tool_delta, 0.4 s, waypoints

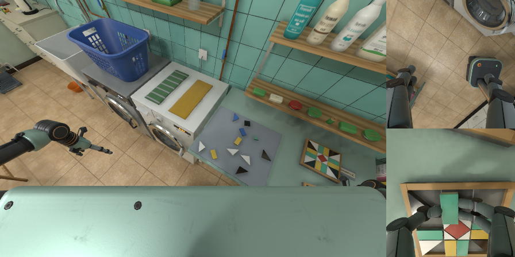R 697 773 33, 0 100 0, 96 0 -29, 24, tips 0 -22 130, 12 19 130, -12 19 130. L -511 643 228, 0 100 0, 100 0 0, 126, tips 0 75 145, 12 -74 147, -12 -74 147. Base. Camera 801, 0 87 50, 100 0 0

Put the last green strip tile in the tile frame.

R501500504500500500486t500503499i500497499m500498500 L501499501 B500500500
